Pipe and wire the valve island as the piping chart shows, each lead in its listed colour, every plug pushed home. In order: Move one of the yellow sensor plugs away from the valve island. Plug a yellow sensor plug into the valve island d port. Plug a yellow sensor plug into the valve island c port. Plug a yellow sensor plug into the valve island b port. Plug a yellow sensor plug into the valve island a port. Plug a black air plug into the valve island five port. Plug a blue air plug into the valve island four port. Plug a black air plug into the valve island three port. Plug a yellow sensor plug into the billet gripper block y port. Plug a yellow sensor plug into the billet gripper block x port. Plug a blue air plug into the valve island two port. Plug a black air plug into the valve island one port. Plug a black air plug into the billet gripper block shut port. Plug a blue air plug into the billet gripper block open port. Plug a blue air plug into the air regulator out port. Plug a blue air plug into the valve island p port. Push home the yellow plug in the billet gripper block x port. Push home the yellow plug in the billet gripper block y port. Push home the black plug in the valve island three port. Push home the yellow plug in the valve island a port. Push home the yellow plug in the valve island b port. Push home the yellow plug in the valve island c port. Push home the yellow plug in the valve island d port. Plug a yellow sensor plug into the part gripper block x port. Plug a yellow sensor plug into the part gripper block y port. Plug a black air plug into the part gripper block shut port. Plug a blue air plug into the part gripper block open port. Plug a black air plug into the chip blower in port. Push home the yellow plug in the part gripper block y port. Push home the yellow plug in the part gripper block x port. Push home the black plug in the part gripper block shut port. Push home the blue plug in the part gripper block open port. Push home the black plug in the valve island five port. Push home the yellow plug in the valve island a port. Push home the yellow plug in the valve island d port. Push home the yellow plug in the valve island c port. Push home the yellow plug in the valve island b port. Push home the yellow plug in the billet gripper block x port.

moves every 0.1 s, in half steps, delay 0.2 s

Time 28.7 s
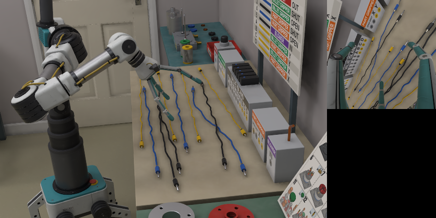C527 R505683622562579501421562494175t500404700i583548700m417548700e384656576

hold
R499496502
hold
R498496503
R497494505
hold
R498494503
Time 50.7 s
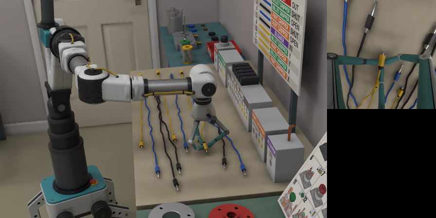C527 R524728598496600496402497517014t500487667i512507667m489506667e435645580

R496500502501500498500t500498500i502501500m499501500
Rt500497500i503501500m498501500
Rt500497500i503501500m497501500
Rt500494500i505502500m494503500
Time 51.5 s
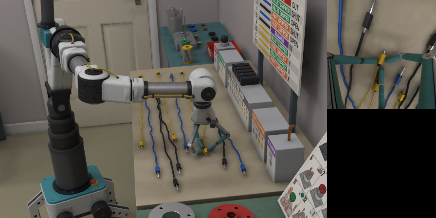C527 R524731598497600496402498517027t500479667i518510668m483510668e435645580

hold
R499490502
R498480503
R496468514500498500500
R490458529499492497500
R483454554501484496500
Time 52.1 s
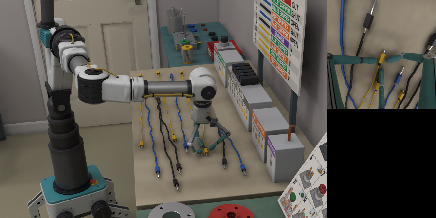C527 R524729598497600496402498517030t500479667i519511668m482510668e435645580

R478454577501478491500e487504494
R472460604502470489500e491506496
R468466623501464488500e494504498
R464470633501462488500e504502501
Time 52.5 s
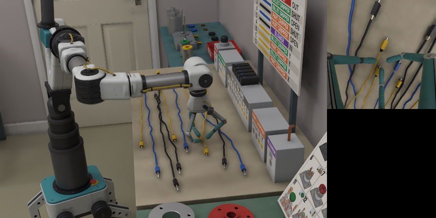C527 R522722607501600496400501508030t500479667i519511668m482510668e433645579

R463470634502460487500e508502503
R463470634503460488500
R463470634503460488500
R464472637503460488500
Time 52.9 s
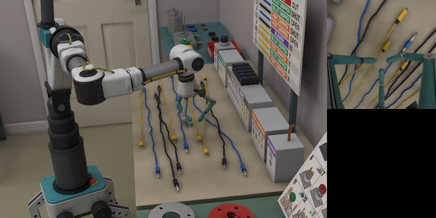C527 R517717630510600498402509485030t500479667i519511668m482510668e433646579

R465476638503460488500
R469482636505460489500
R472488635507460490500
R475494635509460489500
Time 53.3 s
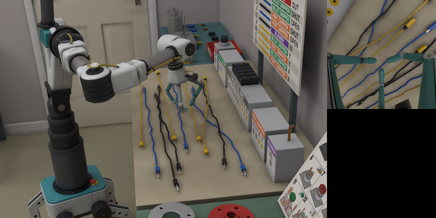C527 R512712655517598502409517462030t500479667i519511668m482510668e438645581

R476496636511460491500
R478496637511460491500
R476498636511460491500e568494543
R476498636509460489500
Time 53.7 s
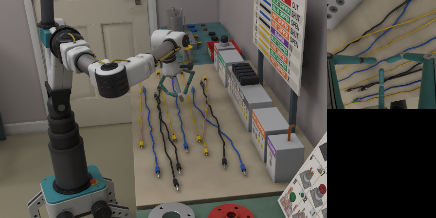C527 R508711679522597511422524442030t500479667i519511668m482510668e449644587

R475496635509460489500
R474498632509460489500
R473500631511462491500
R469504626512462493500e562500566
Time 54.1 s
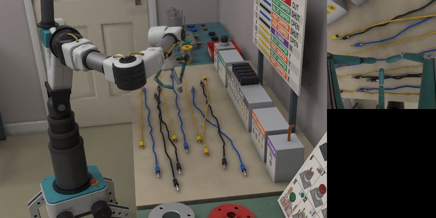C527 R504711704523595522440531427030t500479667i519511668m482510668e463643596

R464506625512464493500
R462510621512464496500
R459512619512464496500
R457514615514464497500
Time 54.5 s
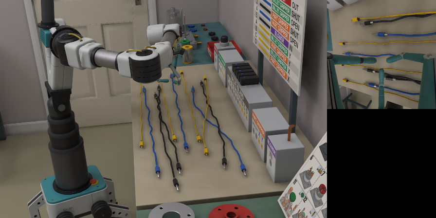C527 R499712727521592532459538417030t500479667i519511668m482510668e476643609

R457514615514466497500e543516572
R457516615514466497500
R457516615512466496500
R455516614512466496500
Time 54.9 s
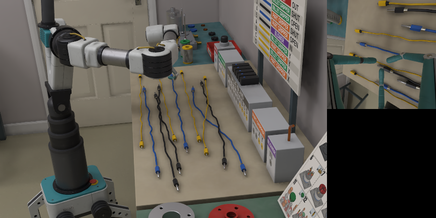C527 R491714748514589543477545414030t500479667i519511668m482510668e485645622

R457514611512466496500
R461512601511470498500e525524574
R465510588511474498500e518520567
R473508566508480498500
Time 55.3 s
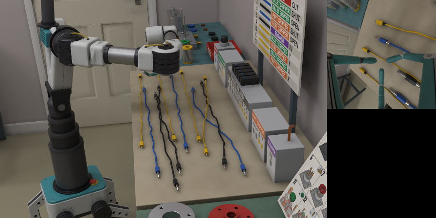C527 R483717768506586551496551414030t500479667i519511668m482510668e492649638

R480504544506486499500
R489502524
hold
hold
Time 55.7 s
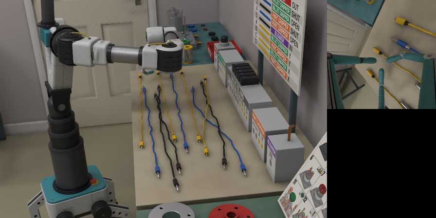C527 R478719779501584554507554416030t500479667i519511668m482510668e495652649

hold
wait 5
R499504509
R500508522500498500500
R504516541500496500500
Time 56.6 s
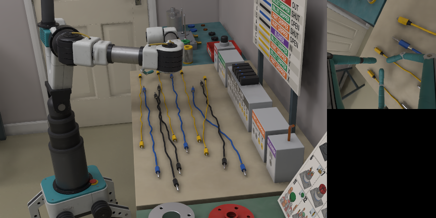C527 R478719780500584555507555417030t500479667i519511668m482510668e495652650

R507522555
R507528558500496500500
R504530551501496498500t500502500i498499500m501499500
R502530533t500502499i497498498m503498498
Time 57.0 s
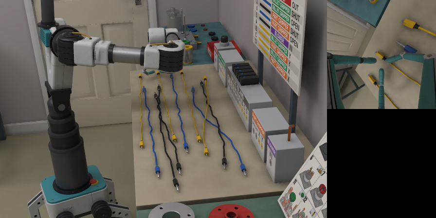C527 R479722787499584555508555417030t500479667i519511668m482510668e496654655

R501528517t500502500i498499500m501499500
R498522506t500503499i497498498m504498498
R499516502t500500501i500500501m499501501
hold
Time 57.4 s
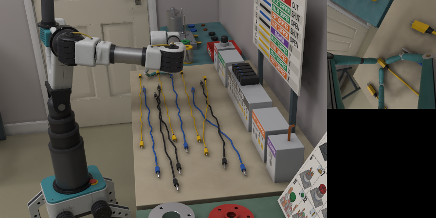C527 R480727792498583555510555417025t500481667i516509667m484509667e496658662

hold
Rt500503500i499500501m501501501
R497508501t500502499i498500500m502501500
R497508501500500500500t500509495i491496496m509496496
Rt500515491i482491490m518492491
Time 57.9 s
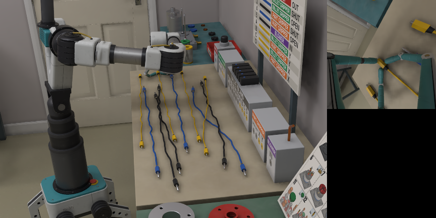C527 R480728792499584555510555417023t500481667i515508666m484507666e496658662

Rt500517489i479490487m521490488
Rt500509495i483493491m517493491
Rt500498503i489497494m512497494
Rt500490510i493501497m508501497
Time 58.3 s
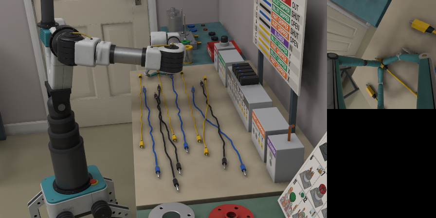C527 R480728792498584554510554417009t500494659i512504665m487504665e496658662

Rt500488510i495502497m506503497
Ri496503498m505504498
Ri497503498m504503498
R497502501t500501500i495501498m505502498
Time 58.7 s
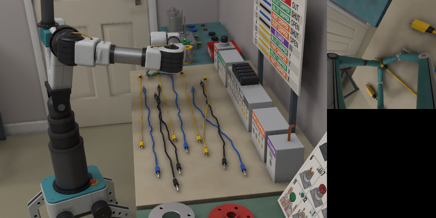C527 R480728792499584555510555417012t500489664i512504666m487504666e496658662

R497498501t500504498i493500497m507500497
R498492499t500506497i492499497m508500497
R497486498t500506496i490498495m510498495
R496478499t500507496i485495492m514495492
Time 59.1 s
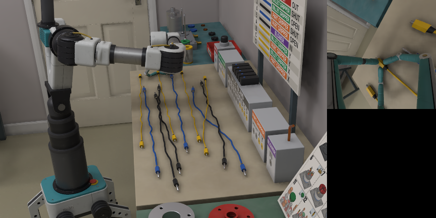C527 R480728793498584555510554417014t500486666i512505665m487505665e496658663

R497472501t500504498i486495492
R499464502t500501500
R499458502t500499501i488497493m513497493
R497462501t500498502i488498494m512498494e502478497
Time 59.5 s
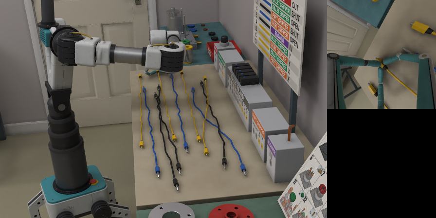C527 R480725792498584555510555417010t500492662i512505665m487505665e497657662

R496472499i489499494m511498494
R497484501
Rm511499495
hold
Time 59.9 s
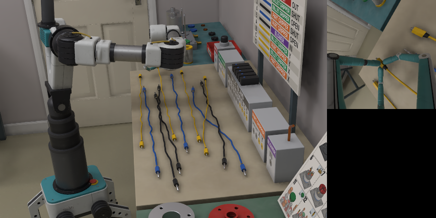C527 R480719792499584555510555417010t500491664i512504665m488504665e497653662

hold
R502496489500504500500i490499495
R509494472501508498500
R523490443502516497500i490500495
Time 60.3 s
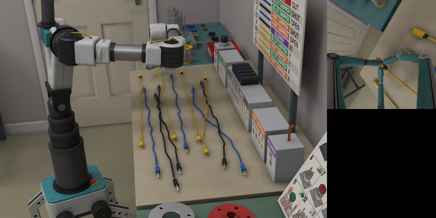C527 R480718792499584555510555417011t500490664i512504665m488505665e497653662

R535486420502524497500t500499501
R547480394502532497500
R553476377503536495500
R557476368503538495500e453478362
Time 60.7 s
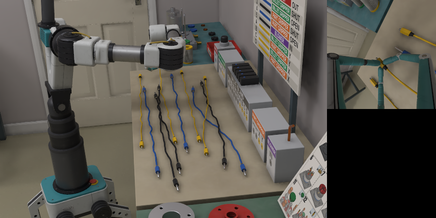C527 R484717785504583556504556417011t500490664i512505665m488505665e496652653

R557476365503540495500i489499495m511499494e444476361
R558476366503540495500
R558478366502540494500
R561480365502540494500
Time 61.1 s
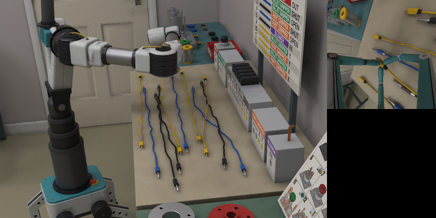C527 R496713762519581556487558420011t500489665i512505665m488505665e489648630

R560484367502540494500
R558490366501540496500
R558494366499540494500
R560498364500540493500
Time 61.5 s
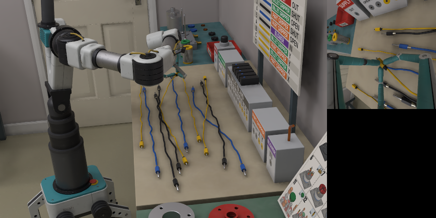C527 R508710738534579551470560426012t500489665i512505665m488505665e476647609

R561498365500540493500
R561500365500540493500
R561498365500540493500
R558498366500540493500
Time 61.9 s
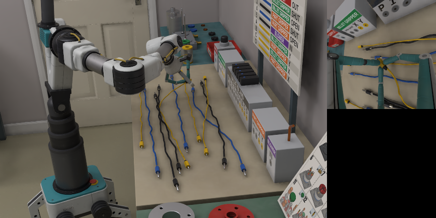C527 R520709713548577541455562436012t500489665i512505665m488505665e460646594

R555498368499540494500
R548500371497538493500
R543504375497538493500
R539506377497536493500
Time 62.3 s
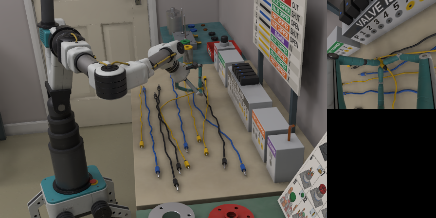C527 R532709689560575529444564448012t500489665i512505665m488505665e447645585

R538506379497536493500
R536508377496536495500e457504481
R535508379496536495500e464508486
R536506382496536495500e469506489
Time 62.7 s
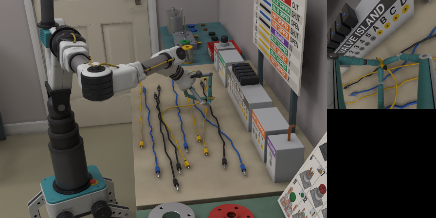C527 R541710665567573514436566461012t500489665i512505665m488505665e437644581

R536506389497534493500e477500492
R537510405498530496500e495504497
R541512424498524496500e508504503
R542514451498516496500
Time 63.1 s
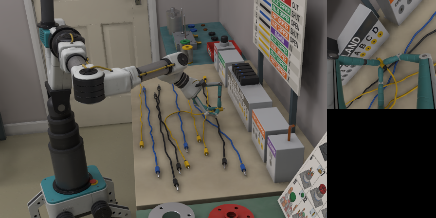C527 R548712643570571498431567474012t500489665i512505665m488505665e432645579

R539516473
R532512492498504499500
R522508500
R511502502
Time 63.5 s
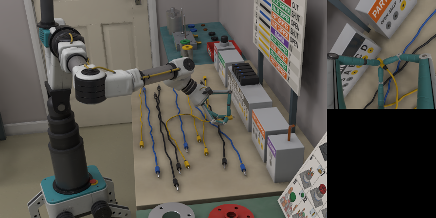C527 R556715631571570490430569481012t500489665i512505665m488505665e434645580

hold
hold
hold
hold
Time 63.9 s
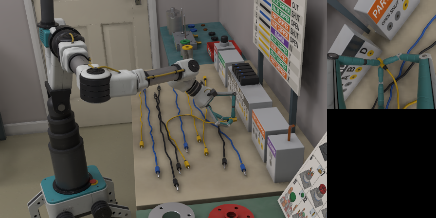C527 R559716631571570489429568482012t500489665i512505665m488505665e437645581

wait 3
Rm512500494
Ri490499495
hold
hold
R507496504i489498495
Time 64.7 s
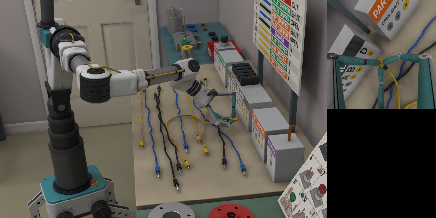C527 R559716631571570489430569482012t500489665i512505665m488505665e437645581

R518496505497498501500i488498495m512499494
R529496507496496499500
R533496505496494499500
R527496506497496498500
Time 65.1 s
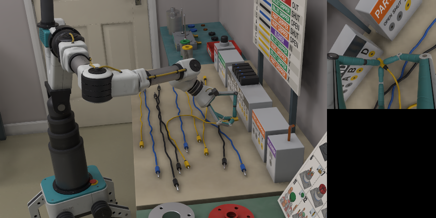C527 R561716631571570489430568481012t500489665i512505666m488505665e438645581

R519496503498498496500i489499495m511499494
R512494503499498490500
R508494503501496484500
R504494501502496479500i488498494
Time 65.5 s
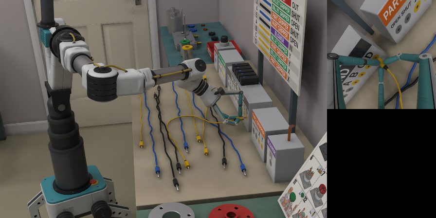C527 R566716632572569489431569478012t500489665i512506666m488505665e442645583

R505492503501496481500t500503497i491496495m508496496
Rt500504497i491495495m509495496
Ri490495495m510494496
Rt500502499i490495495m511495495
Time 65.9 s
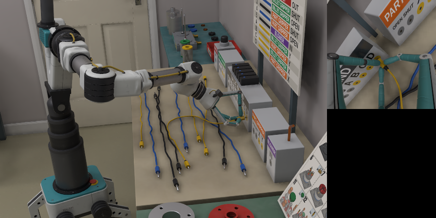C527 R568715632579561491439576477011t500491663i512506665m487507665e440645582

R502496501501500498500
Rt500499500i491496496m509497496
Ri491497496
Ri492497497
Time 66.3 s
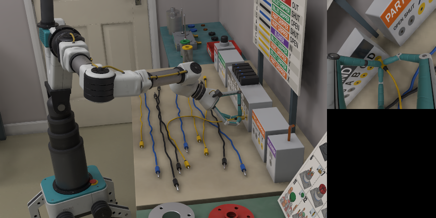C527 R568715632580560491440577477009t500493662i512505665m488505665e440645582

Rt500501499i489496495m511496495
Rt500507495i483492490m517492490
Rt500509494i480491488m520491488
R499494502i480491487m521491487
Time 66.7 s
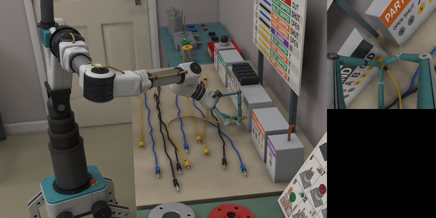C527 R568715632580560491440577477009t500493661i512505665m488505665e439645582

Ri479490487
R498494503t500506498i479490486
R499494504t500505499
R504492505m522491486
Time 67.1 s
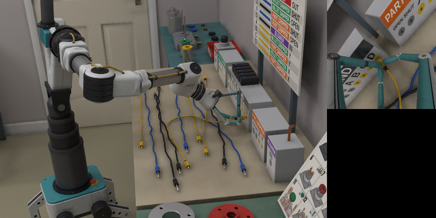C527 R568715632580560491440577477007t500496658i512504665m488504665e439645582

R507492504i478490485m522491485
R511492505t500504499
R517492504t500503500
R521494504
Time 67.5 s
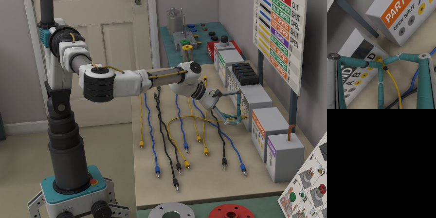C527 R568714633580560491440577477007t500497658i512504665m488505665e440645582

R524494504
R524494504t500501502i477490484
R523494506t500504499i479490486m521489487
hold
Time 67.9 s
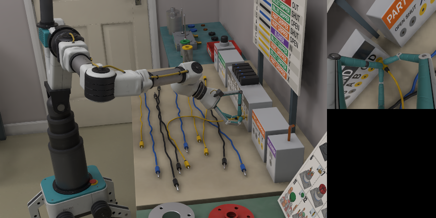C527 R569714632580560491440577477006t500498657i512505665m488506665e441645582

hold
Rt500501501
Rt500499503i478490485m520487486
hold
